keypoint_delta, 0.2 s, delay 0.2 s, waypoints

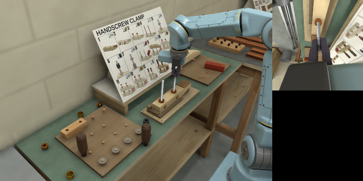R 169 515 872, 3 100 8, -94 0 33, 8. Base. Camera 665, 0 57 82, 100 0 0

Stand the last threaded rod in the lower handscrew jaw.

R496502499494500491517500499 B500501500
